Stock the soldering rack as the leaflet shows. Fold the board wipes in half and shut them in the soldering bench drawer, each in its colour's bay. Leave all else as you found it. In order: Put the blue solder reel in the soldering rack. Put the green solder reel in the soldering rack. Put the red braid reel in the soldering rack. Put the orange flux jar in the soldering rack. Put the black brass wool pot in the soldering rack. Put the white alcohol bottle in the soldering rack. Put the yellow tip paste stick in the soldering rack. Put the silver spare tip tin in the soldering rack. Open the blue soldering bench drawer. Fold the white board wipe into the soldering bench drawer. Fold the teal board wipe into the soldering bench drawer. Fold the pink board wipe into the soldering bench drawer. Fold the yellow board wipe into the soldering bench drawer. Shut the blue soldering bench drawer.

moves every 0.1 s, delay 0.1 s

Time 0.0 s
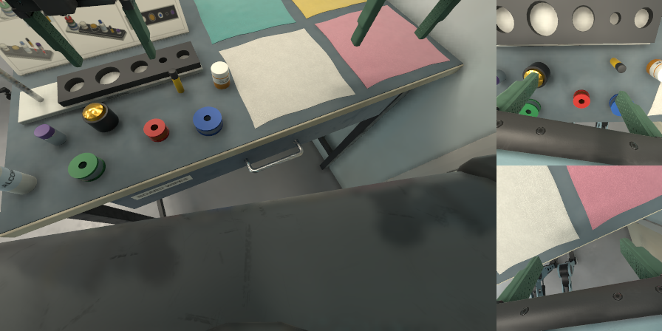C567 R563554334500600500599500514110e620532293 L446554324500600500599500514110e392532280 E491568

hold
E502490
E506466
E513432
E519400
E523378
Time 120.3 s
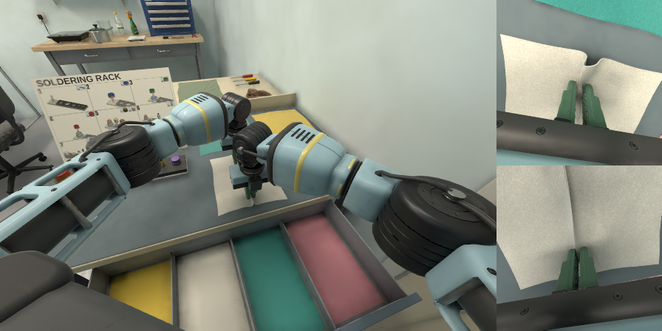C542 R503614340498600507596500527005e558552281 L492614379500600500596500527011e444555319 E517543

hold
R501503500499500500495 L500504501499500500495
hold
R500503500500500500500
hold
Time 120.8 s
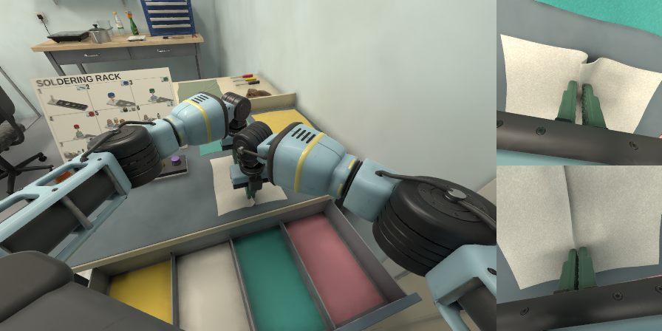C542 R503614340498600507596500527002e558552281 L492614379500600499596500527010e445555319 E517543

hold
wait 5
R500498500 L500499500501500500500
R500492500500500501500 L500493501
R500486501501499501500 L499487501501499500500
R501483500502499500500 L499482500501499501500
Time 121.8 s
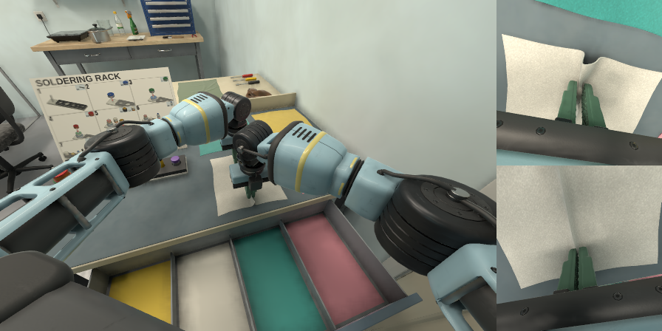C542 R503611340497600507596500527002e559550281 L492612379500600500596500527009e444553319 E517543

R500482500 L499482500
R500482500501500500500 L500482500501500500500
R500483500501500501500 L500482500501499500500e495488501
R500483500502500501500 L500483500501499501500
R500483500 L500483500
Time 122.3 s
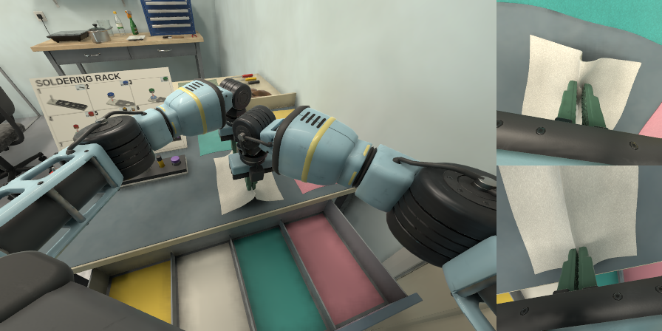C542 R503601340497599511596500528002e561545281 L492601379499600503596500529009e442548319 E517543

R501482499501499500500 L500483499501500500500
R500483499501499501500 L500482500
R500482500502499501500 L499482500501500500500
R501483500 L500483500501499501500
R500483500501500500500 L500483500502499501500
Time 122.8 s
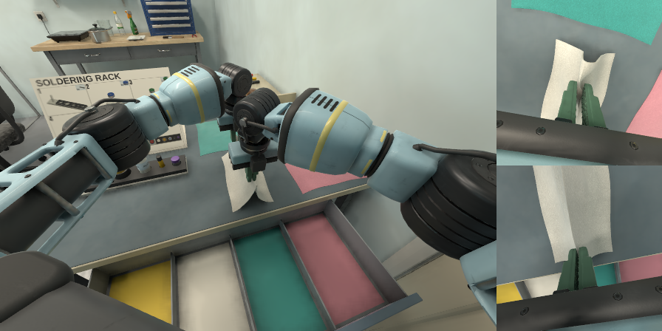C542 R503592340496599513596500529002e563540281 L492593379499600504596500529009e441544320 E517543

R500483500502500500500 L500483500
R500483500 L499483501
R501485501501499501500 L500485500501500500500
R500489500501499501500 L501489500
R500495500 L500495500
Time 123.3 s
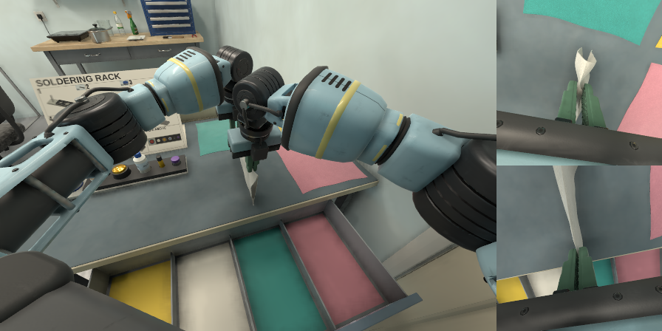C542 R504584340495599516595500530002e565536281 L492584379498600507595500530009e441540320 E517543

R500498500
hold
hold
hold
hold
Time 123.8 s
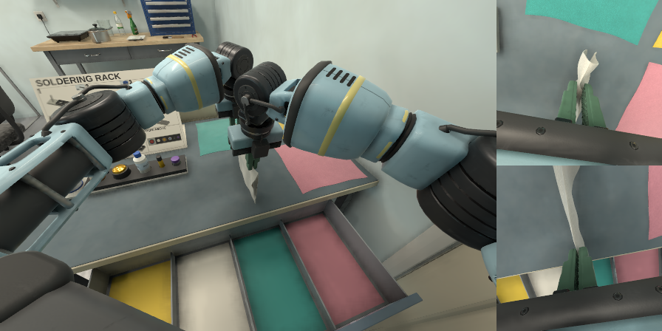C542 R504583340495599516595500530002e565536281 L492583379498600507595500530009e441540320 E517543

hold
hold
hold
hold
hold
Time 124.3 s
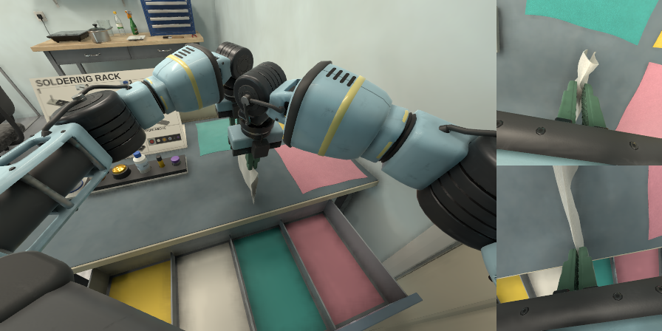C542 R504583340495599516595500530002e565536281 L492583379498600507595500530009e441540320 E517543

hold
hold
hold
hold
hold
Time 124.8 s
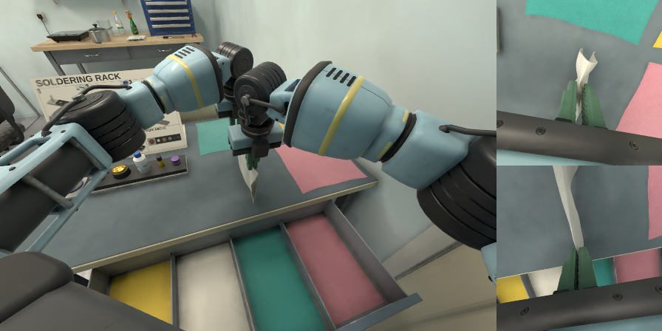C542 R504583340495599516595500530002e565536281 L492583379498600507595500530009e441540320 E517543

hold
hold
hold
hold
hold
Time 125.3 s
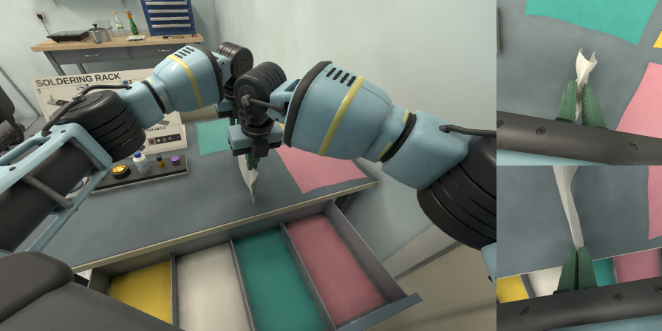C542 R504583340495599516595500530002e565536281 L492583379498600507595500530009e441540320 E517543

hold
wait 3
B497501500
B489505500
B477511500
B465517500
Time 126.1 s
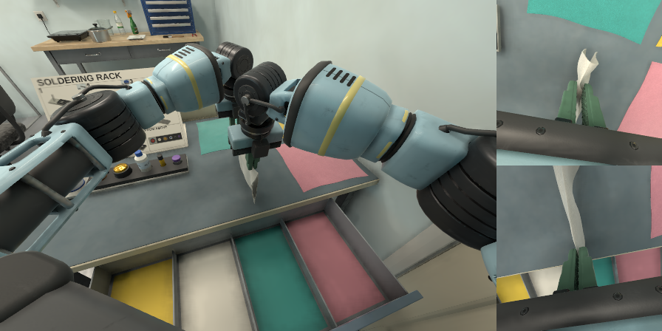C543 R503583340494599516595501530002e564536280 L492583378498600506595500530009e440540319 E517543

B455522500
B448525500
B445526501
B444527501
B445527500
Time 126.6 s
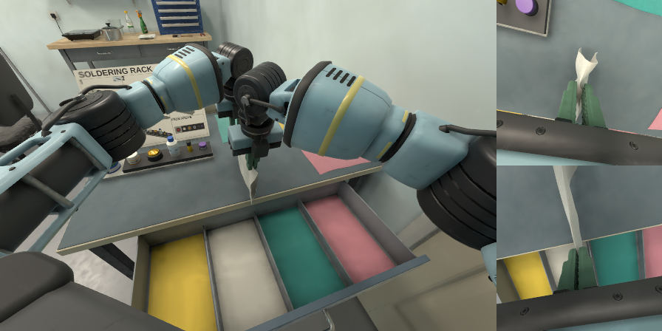C542 R503583340495599516595500530002e567536283 L492583379498600507595500530009e443540322 E517543

B450524500
B457521500
B466516500
B477511500
B489505500
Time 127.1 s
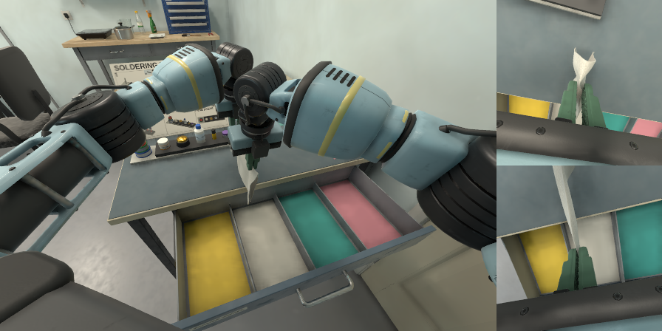C542 R504582340495598517595500530002e565536282 L492583379498600507596500530009e441540320 E517543

hold
hold
hold
hold
hold
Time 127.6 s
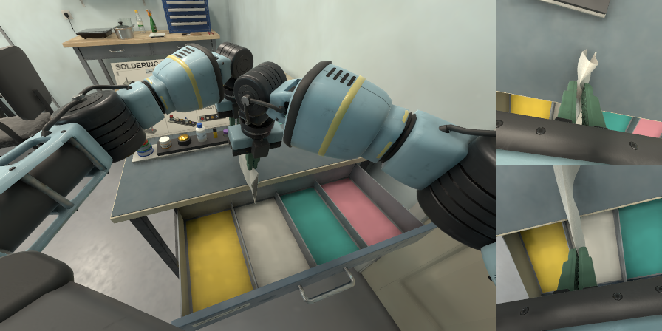C542 R504583340495599516595500530002e565536281 L492583379498600506595500530009e441540320 E517543

hold
hold
hold
hold
hold
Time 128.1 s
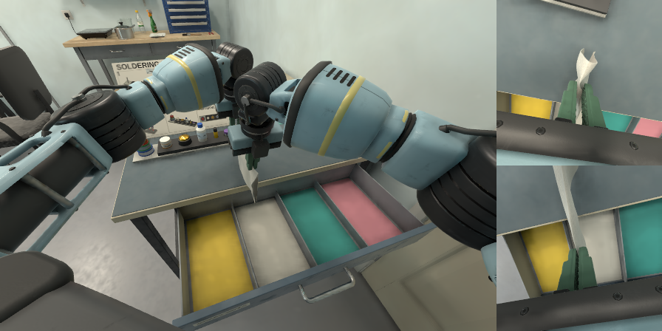C542 R504583340495599516595500530002e565536281 L492583379498600507595500530009e441540320 E517543

hold
R504500497 L504500498
R508500494 L508500495
R515500490 L514500490
R520500487 L519500487
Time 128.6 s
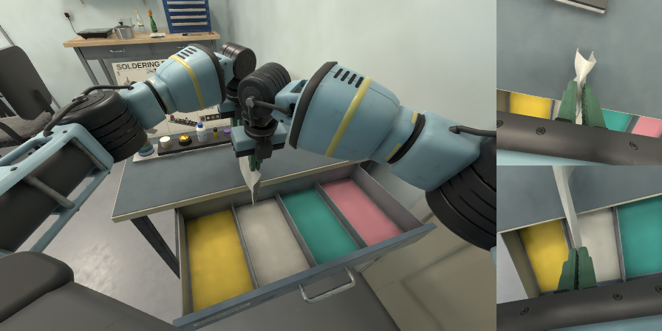C542 R508583337495598517595500530002e570536280 L496583376498600507595500530009e442540320 E517543

R525500484 L524500484
R527501482 L527500482
R528501481 L528500482
R528500481 L527500482501500500500
R528500481 L527500482
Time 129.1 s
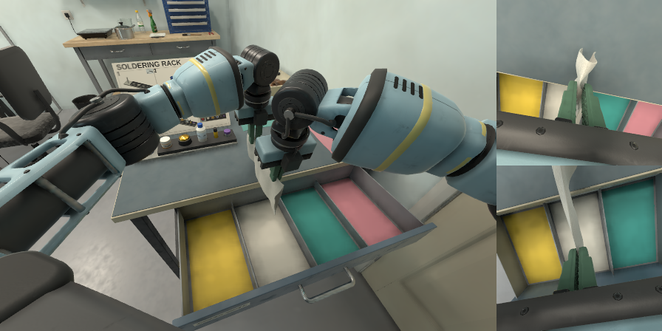C542 R523583327494598517595500530002e587536275 L511583366498600507595500530009e448541319 E517543

R528500481 L528500481e518497498
R528499481 L528500482e519496497
R528499481 L528499482
R528499482 L527500482
R528500482 L527500482
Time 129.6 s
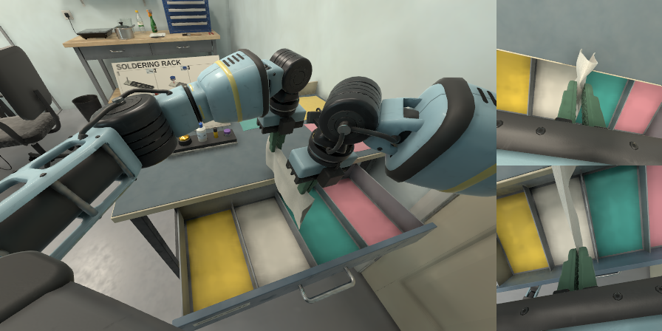C542 R536582318494598517595500530002e603537267 L524583357498600508595500530009e458540317 E517543

R528501482 L527500482
R527502482 L526501482501500500500
R522507485 L522508485
R516515489 L516515489
R509521494 L509521495
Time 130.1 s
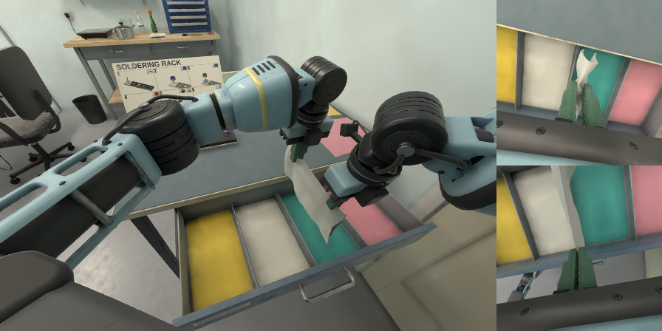C542 R549586310494598517595500530002e615540257 L536586348498600508595500530009e468542314 E517543

R503524498 L503523498
R500524500 L501525500e500509500
R499525500 L500524501
R500525500 L500524500
R500525500 L499525500
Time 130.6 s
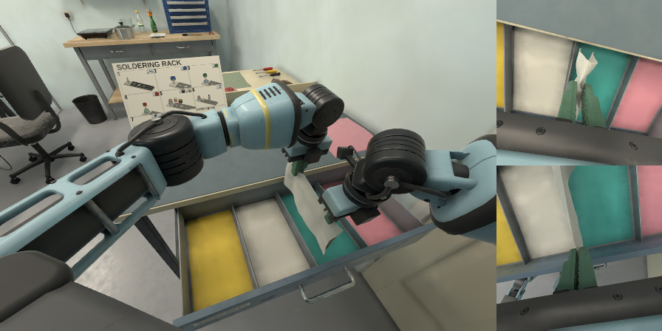C542 R549601309495599516595500530002e616547256 L538601348498600508595500530009e468548313 E517543

R501524500e500509499 L499524501
R500523499 L499523500
R500518499 L500518500
R500513499 L500513500
R501506500 L500506500
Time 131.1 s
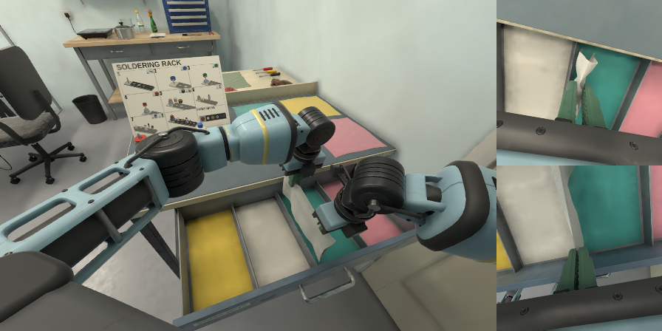C542 R550610309495599516595500530002e616552256 L537610348498600508595500530009e468554313 E517543

L500502500
R500500500
hold
hold
hold
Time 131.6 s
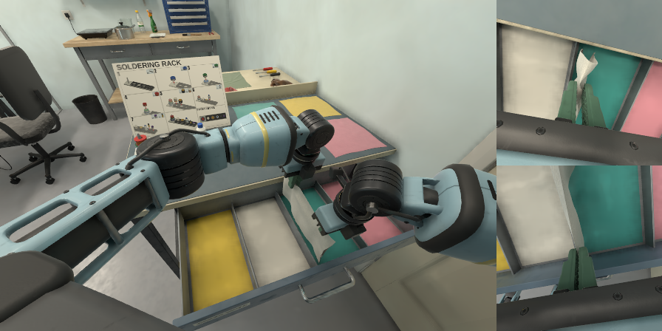C542 R550610309495598516595500530002e616552256 L537611348498600508595500530009e468555313 E517543

E499500
E489512
E472534
E457554
E455557
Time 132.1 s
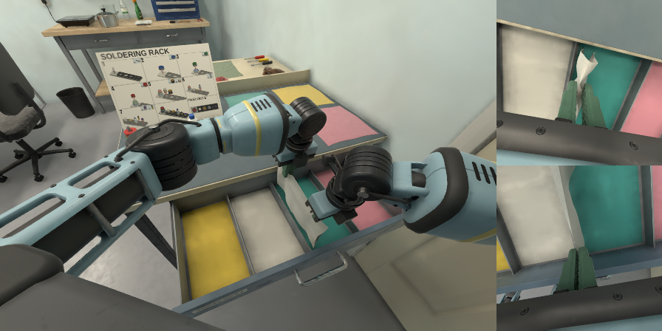C551 R540608316493599516591500541002e612549271 L524608353497600508591499541009e459552310 E511551

E468540
hold
hold
hold
hold
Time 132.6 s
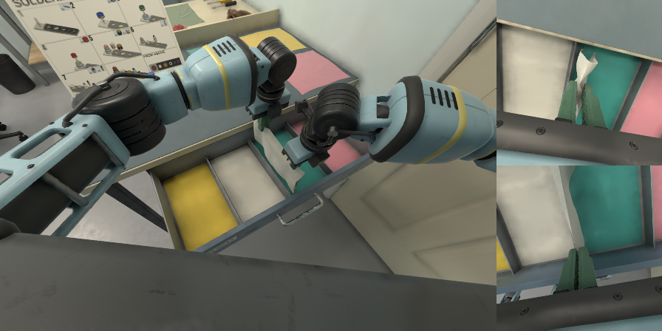C557 R533606321491599515588500548002e609548282 L514606356496600508588499548009e452550308 E506557

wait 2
R496501497500501499500 L496502498
R491503494501501498500 L491504495501500499500
R487504492501500497500 L486505493501500498500
R485504492501500497500 L485505492501500497500
R485505492501500498500 L485505492501500497500
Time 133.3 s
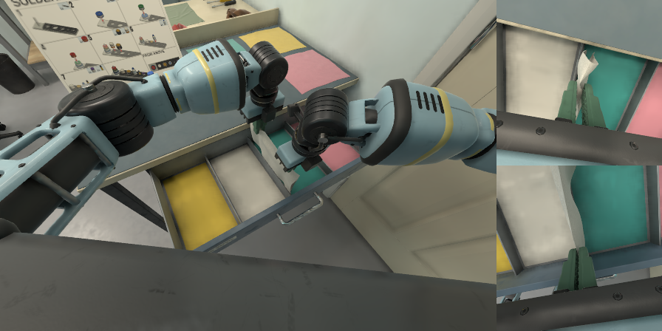C557 R528608318495599516588497547002e604548285 L509608354499600509588496548009e443553309 E506557

R486507491501500498500 L485506492501500498500
R487508492502501498500 L486507492501500498500
R487508493502501497500 L487508493501500498500e478503499
R487509493 L487510493501501498500
R488511493501500498500 L488510493501501497500
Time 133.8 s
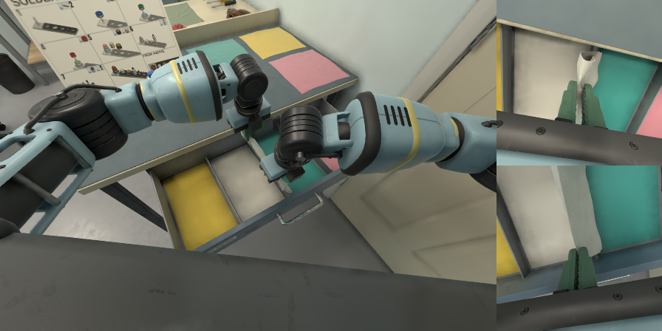C557 R521611314499598519588492547002e597550288 L501612349503599512588492547009e431555309 E506557

R489512494501501497500 L489512493502500497500
R489512494502501497500 L490512494502500497500
R490512494502500498500 L489513494501500498500
R490512494501500498500 L489513495501500498500
R491512494501501498500 L490512495501500498500
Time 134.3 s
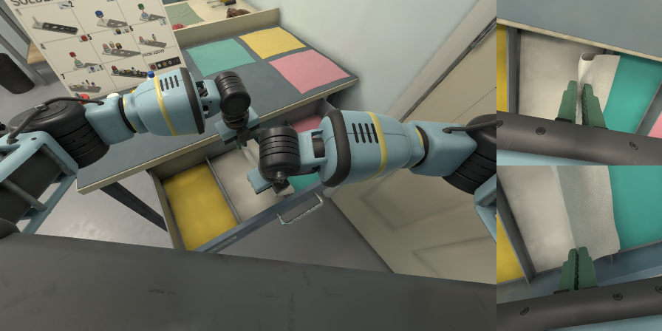C557 R515618311504598521588487546002e589554291 L495618346508599514587486547009e421560306 E506557

R491512494501501498500 L491512495501500498500
R491512494501500498500 L492512496501500498500
R492512495501500498500 L492512496501501498500
R492512495501500498500 L491512496501500498500
R491512495501500498500 L491512495501500498500
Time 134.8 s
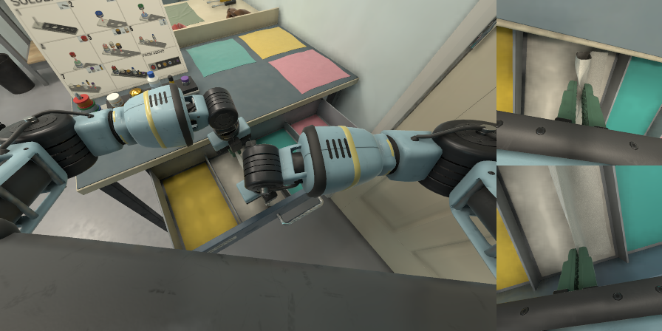C557 R510625308508597523588482545002e582558292 L490626343512598516587481546009e414564303 E506557

R491511495501501498500 L491511495501500498500
R491511495501501498500 L491510495501500498500
R492510496501500498500 L492510496501500499500
R493508496501500498500 L493509496501501499500e491501496
R494507496 L494508496501500499500
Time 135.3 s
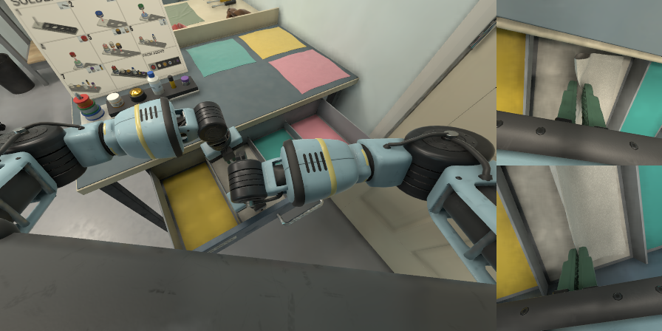C557 R506630306511596525587479544002e575562292 L486631341515597518587479545009e408567300 E506557

R494507496501500499500 L493508497501500498500
R494508496501500499500 L493508496
R493508496501500498500 L493507496501500499500
R493508496 L494507497501500499500
R493508496 L493508497
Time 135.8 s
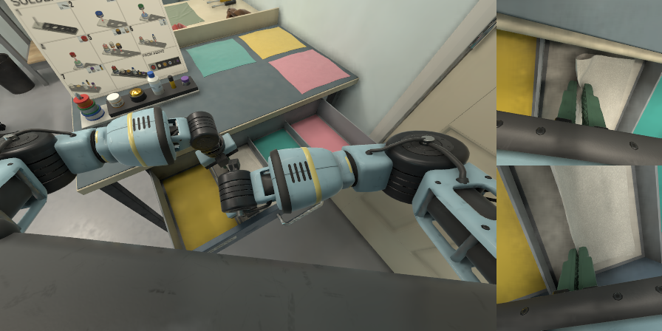C557 R502635304514596526587476543002e570564292 L483635339517597519586476545009e404568298 E506557

R494508496501500499500 L493508496500500499500
R495506497 L494507497501500499500
R496504498 L496504499501500499500
hold
hold
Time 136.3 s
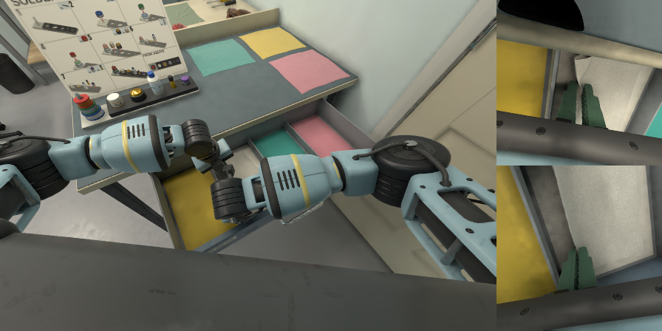C557 R500637302514595527587475543002e567566292 L480637338519596520586474545009e401570296 E506557

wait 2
R500499500500501500518 L500499500500500500515
R501499500 L500499500500500500511
hold
R500499500 L500499500
R498494499 L499495499
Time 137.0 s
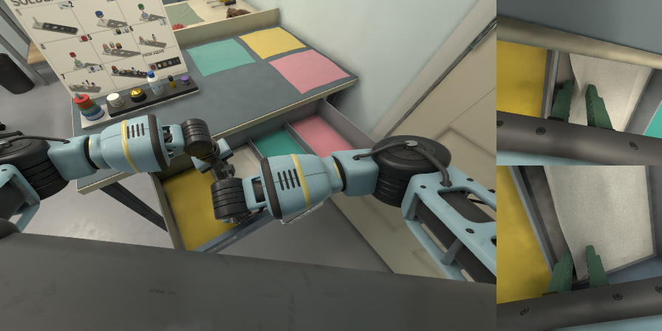C557 R500637302514595527587475542020e567566292 L480637338519596520586474545020e401570296 E506557

R497490498 L498490499
R497488498 L497487498
R497487499 L497487498
R497486499 L497487498
R497486499500500500505 L497487499500500500505
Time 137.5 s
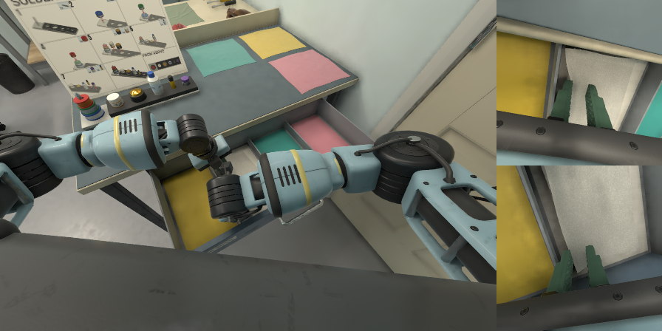C557 R499631302514595527587475542020e566563293 L479631337519596520586474545020e398567296 E506557

R498486499 L498486499499500501500e498490503
R498484499499499501504 L499484499499500502506e501488505
R499478500498499503500 L499478499498500504500
R500472500497499505507 L499472499497499505506
R500467499496499507500 L500466500496499506500
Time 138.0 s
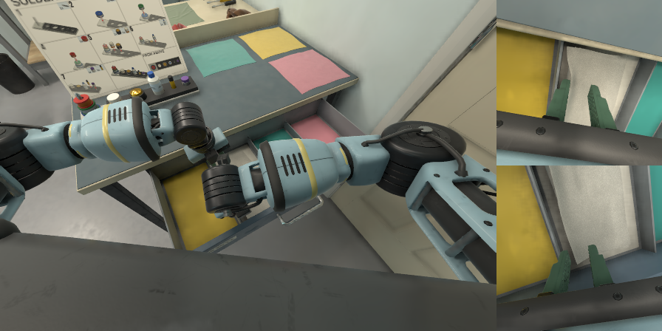C557 R497621301511596525587478544033e569558294 L478622337515597518587478545033e399561298 E506557

R499464499496499507504 L500464500496500507505
R499467500497499506500 L499467500496500507500
R499472500497499505500 L499473499497499505500e509482508
R500480500497499504500 L500480500498499504500
R500487500 L500486500498500503500
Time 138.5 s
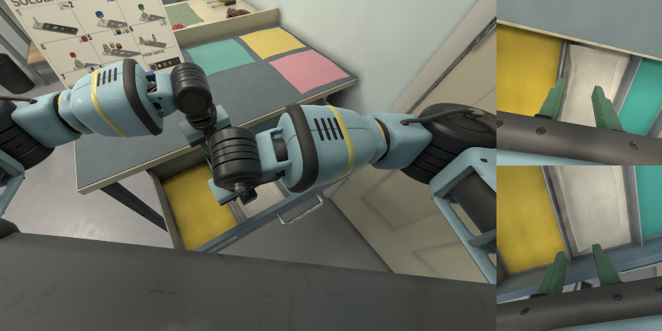C557 R497605301499598519588491546038e575551295 L477605337504599512588490547038e404552303 E506557

R500494500
R500498500500500500505 L500498500500500500505
hold
L500500500500500500497
R500500500500500500497
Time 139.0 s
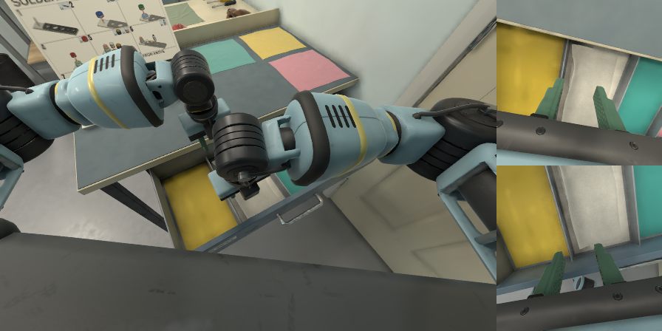C557 R497602301498598519588493547043e575550295 L478602336502599511588493547041e404551303 E506557

hold
hold
B501500500
B507497500
B517492500
